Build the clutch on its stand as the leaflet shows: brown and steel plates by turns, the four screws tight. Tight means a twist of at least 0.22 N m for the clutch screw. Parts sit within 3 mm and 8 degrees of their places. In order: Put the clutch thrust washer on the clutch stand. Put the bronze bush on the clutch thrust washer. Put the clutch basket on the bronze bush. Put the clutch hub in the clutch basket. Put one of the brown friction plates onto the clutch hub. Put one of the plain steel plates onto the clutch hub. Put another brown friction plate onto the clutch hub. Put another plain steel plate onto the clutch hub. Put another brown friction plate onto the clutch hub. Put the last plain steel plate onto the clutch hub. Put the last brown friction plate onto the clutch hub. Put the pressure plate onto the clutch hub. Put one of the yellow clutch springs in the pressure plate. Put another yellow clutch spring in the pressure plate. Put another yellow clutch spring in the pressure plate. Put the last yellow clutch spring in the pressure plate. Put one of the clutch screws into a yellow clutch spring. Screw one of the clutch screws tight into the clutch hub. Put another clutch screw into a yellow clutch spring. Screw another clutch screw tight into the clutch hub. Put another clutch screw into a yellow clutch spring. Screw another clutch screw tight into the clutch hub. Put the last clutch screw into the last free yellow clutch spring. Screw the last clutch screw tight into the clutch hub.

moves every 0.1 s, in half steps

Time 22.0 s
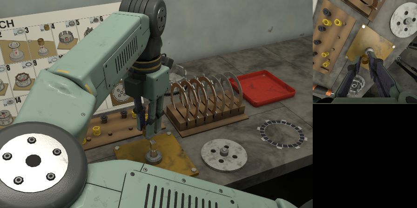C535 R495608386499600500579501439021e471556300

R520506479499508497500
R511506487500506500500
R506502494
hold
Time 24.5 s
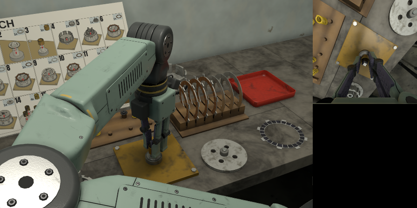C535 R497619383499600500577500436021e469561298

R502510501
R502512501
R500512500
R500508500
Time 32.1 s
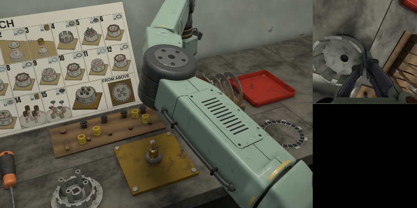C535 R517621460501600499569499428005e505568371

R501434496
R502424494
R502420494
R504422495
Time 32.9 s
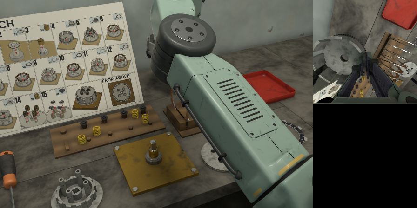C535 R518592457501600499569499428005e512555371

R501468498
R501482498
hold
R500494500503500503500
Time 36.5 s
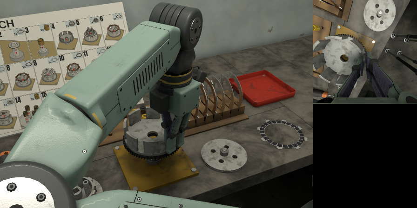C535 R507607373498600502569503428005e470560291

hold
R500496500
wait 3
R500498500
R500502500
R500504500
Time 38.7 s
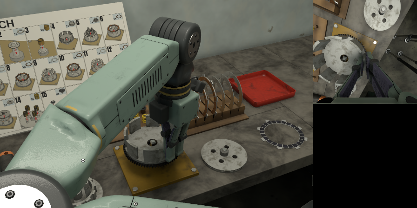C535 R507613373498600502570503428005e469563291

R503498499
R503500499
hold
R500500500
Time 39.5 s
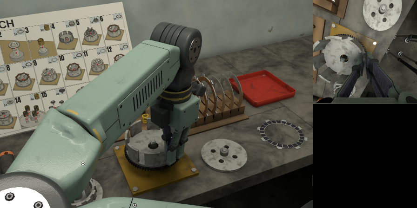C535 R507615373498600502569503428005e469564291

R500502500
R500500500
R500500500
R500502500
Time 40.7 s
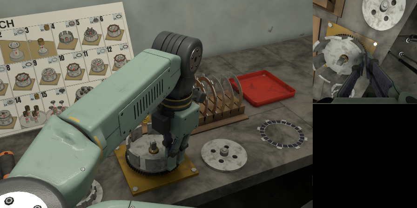C535 R508619372497600502569503428005e468565291

R498504499
R500496500
hold
hold
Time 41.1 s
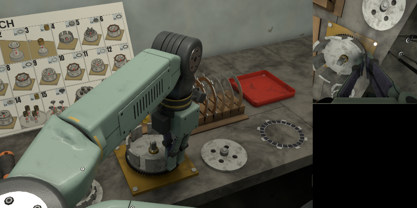C535 R508619372498600502570503428005e468565291

R500496500
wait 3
R498498499
hold
R500498500
hold
hold
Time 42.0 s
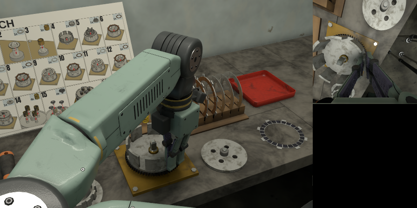C535 R507619372497600502570503428005e468565291

R500502500498500499514
R500502500499500497512
hold
hold
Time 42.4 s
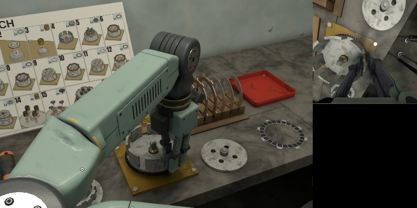C535 R507619372499600501570502428018e468566291

hold
hold
R500488500
R498474499500498500512
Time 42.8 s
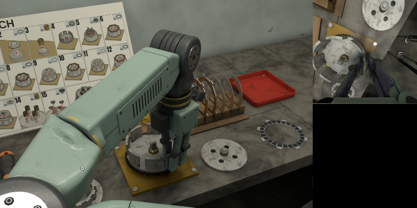C535 R507617372498600501570502428018e468565291

R492458497
R484448497500494500527
R465448492500486500500
R446456486498480499527
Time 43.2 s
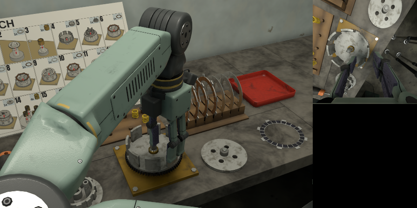C535 R502607371498600501575502434050e470561288

R430472483498474499500
R420482480498470499517
R415488478498468499500
R417492476500470500500
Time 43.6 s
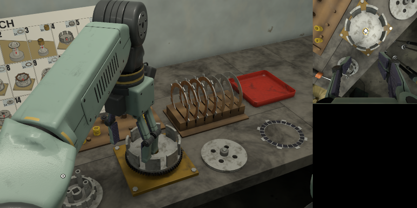C535 R485603367500600500587500451072e471560280

R427498480500472500500
R435504480500476500505
R443512481499480502500
R447518482499480502500
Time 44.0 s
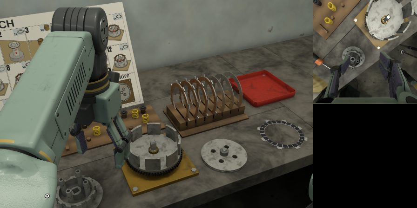C535 R471604362500600500594500467077e472561274

R448520485500480500500
R450522485500482500503
R455520485499484502500
R458518486499486502500
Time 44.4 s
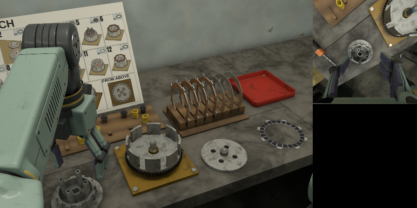C535 R461609359500600499598500480080e473564271

R469512492501490503500
R480508496500492500500
R490504499500496500500
hold
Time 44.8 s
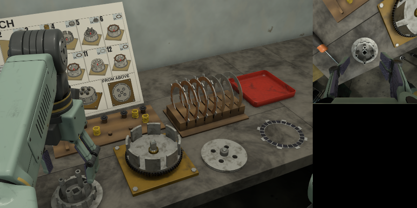C535 R457610358500600500599500485080e473565271

R500500500
hold
hold
R500504500500500500496
R500512500500500500493
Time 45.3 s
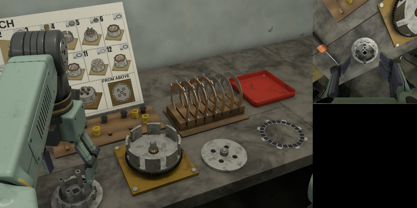C535 R457611358500600500599500485073e473565270

R499522502
R499528502
R499532502
R497532501
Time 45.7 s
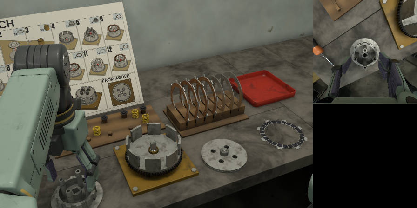C535 R457617359500600500599500485073e472568270

R499528502
R502522501
R500514500
R498508499
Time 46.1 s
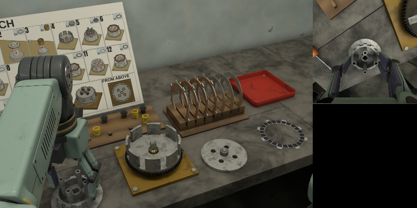C535 R456621359500600500599500485073e472570270

hold
hold
hold
R500500500500500500482
hold
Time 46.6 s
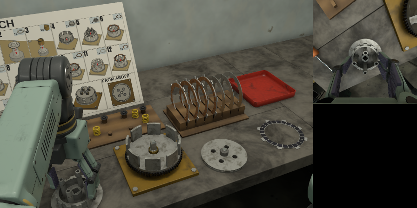C535 R456622359500600500599500485068e472570270

hold
hold
hold
hold
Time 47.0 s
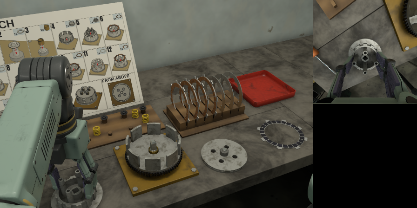C535 R456622359500600500599500485061e472570270

R500500500500500500492
hold
hold
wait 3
R500494500
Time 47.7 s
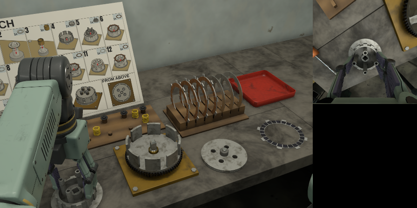C535 R456622359500600500599500485060e472570270

R502486501
R504470501
R506454502
R511438504
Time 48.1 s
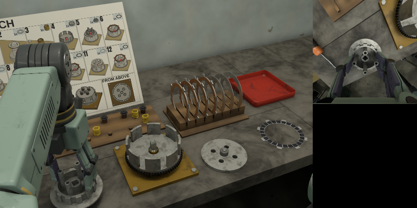C535 R457614359500600500599500485060e472567270

R518428508
R528430516500504500500
R537442523500506500500
R549460531500510500500
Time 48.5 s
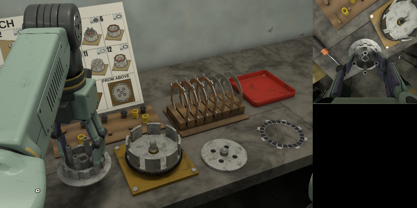C535 R464601363499600500598501482060e473560274

R559478539500512500500
R566490543498514499500
R571494547501518498500
R571496547501518498500
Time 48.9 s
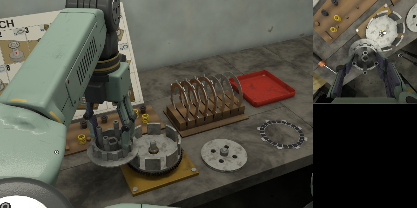C535 R479599372500600500595500470060e472557283

R571496545501516498500
R566502541500514500500
R557508536500512500500
R548512527501508498500
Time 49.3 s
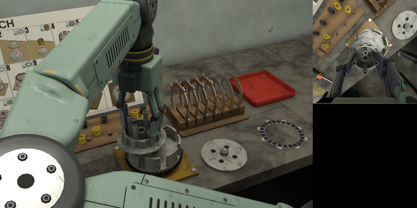C535 R492600381500600499592500461060e471555294

R537514517
R525512508
R513508504
hold
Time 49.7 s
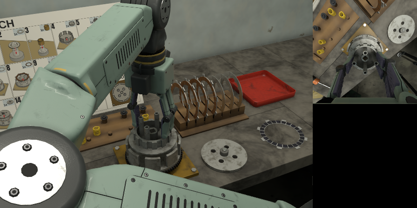C535 R497603383500600500592499460060e471555297

R501500503
hold
R500498500
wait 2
R500500500
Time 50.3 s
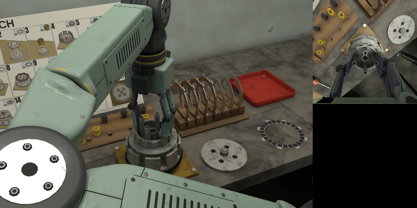C535 R497603383501600500592499460060e471555297

R499502502500502500500
R499506502
R501506503
R502506501
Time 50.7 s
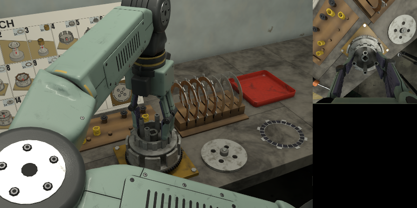C535 R497604383501600500591499460060e471556298

R500506500
R500508500
R500508500
R500508500
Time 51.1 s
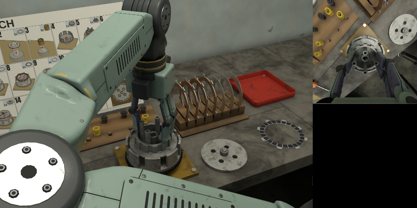C535 R497606383500600500591499460060e470557298

R500506500
R500508500
R500508500
R500508500
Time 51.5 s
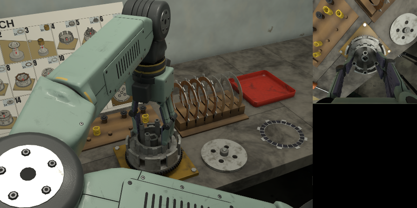C535 R497608383501600500591499460060e470558298

R500506500
R501506498
R501506498
R500506500
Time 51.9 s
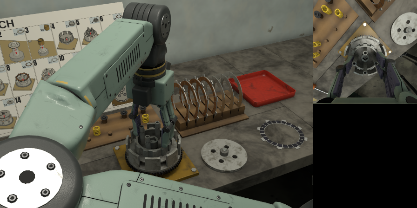C535 R497610383500600500591500460060e470558297

R500508500
R500508500
R500506500
R500506500
hold
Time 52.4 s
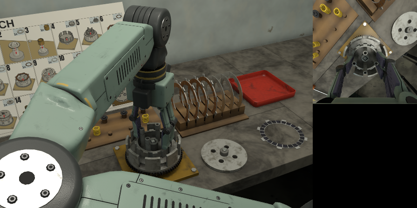C535 R497611383500600500591500460060e470559297

R500500500
hold
hold
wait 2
R500500500500500500514
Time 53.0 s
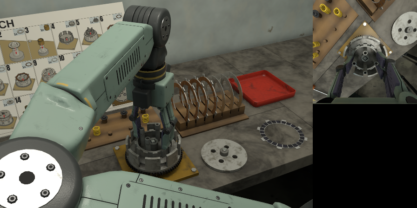C535 R497611383500600500591500460060e470559297

R500500500500500500512
hold
hold
hold
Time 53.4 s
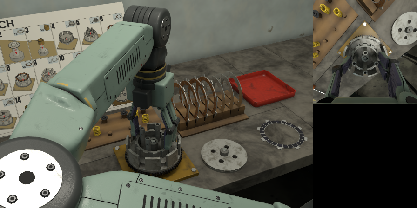C535 R497611383500600500591500460073e470559297

hold
R500498500
R500490500
R502476501500500500492
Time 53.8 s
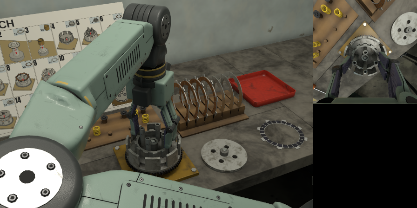C535 R497609383500600500591500460072e470558297

R503462503500498500500
R505452510500494500483
R508454520500488500500
R514460532500480500485
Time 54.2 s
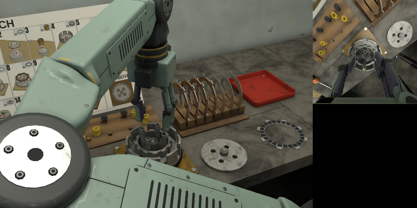C535 R498600386501600500594500466052e472554300

R519472542500474500500
R522482547500470500485
R523488550500468500500e506500559
R523488552500468500485e504510563
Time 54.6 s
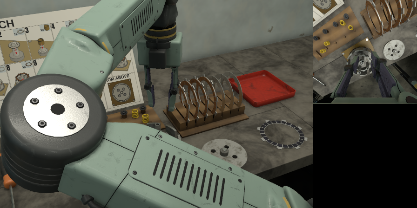C535 R503595397501600500599499488032e474550311

R522488554500468500500
R523488552501470503490
R525488553501470503500
R525492553502470501497e518498554
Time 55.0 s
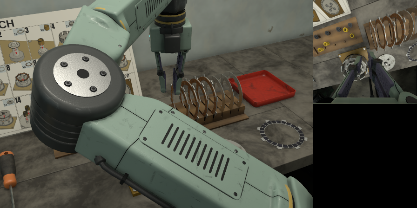C535 R508593408500600500599500511016e478547323

R523498552500470500500
R520504547500472500500
R519508542502476501500
R519510538502478501500e511516537
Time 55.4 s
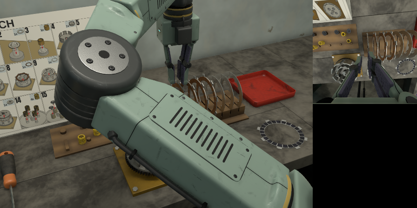C535 R512594418500600500595500531015e482547333

R511510529502484501500e504526533
R506508519500490500500
R504502508
Re497508503
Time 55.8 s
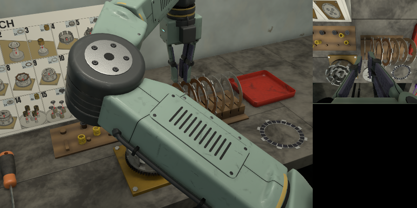C535 R514595422500600499593500537015e483551339

hold
hold
hold
R502504501
R502508501500500500503
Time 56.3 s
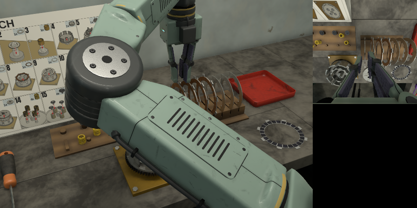C535 R514595422500600500593500537015e483552339

R500516500
R499520497503500499500
R501524498503500499496
R503522499
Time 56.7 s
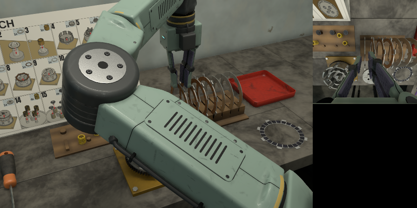C535 R514599422500600501593499537017e481554338

R501516498
R499510497
hold
hold
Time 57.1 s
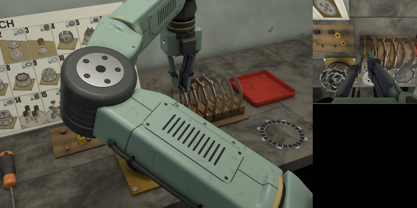C535 R514602421500600501593499537014e481555338

hold
R500500500500500500486
hold
hold
hold
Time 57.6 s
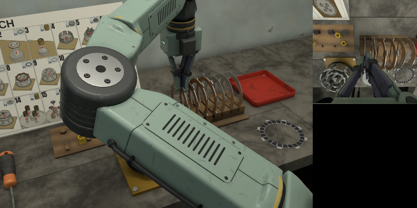C535 R514602421500600501593499537002e481555338

hold
hold
hold
hold
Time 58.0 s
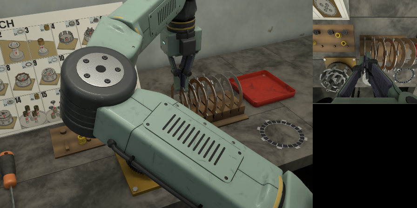C535 R514602421500600501593499537001e481555338

hold
hold
R500496500
R500490500
R500478500
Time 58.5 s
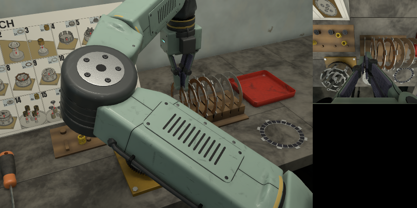C535 R514601421500600501593499537001e481554338

R502466501
R500454500
R497450501501500498500
R491452495504498493500
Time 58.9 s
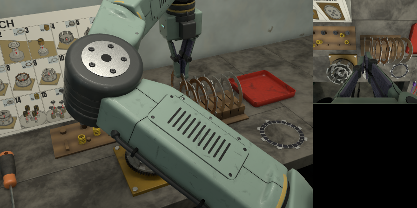C535 R514591421502600501593498537001e483550338

R484458486508496488500
R475470475510496482500
R470480469512494477500
R467486466516492472500
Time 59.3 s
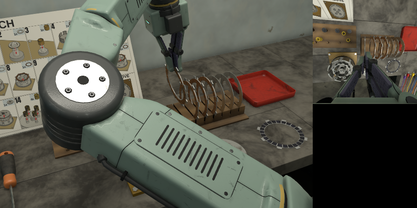C535 R508585416515598510590482540001e478552328

R466486463518492470500
R467488461516492472500
R468492462516492472500
R468494462516492472500
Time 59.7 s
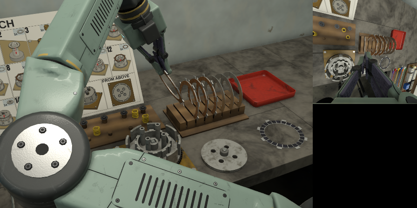C535 R501583408534591524581458541001e470562312

R468496462516492472500
R469502460518492470500
R472508457518492470500
R475514456516492472500
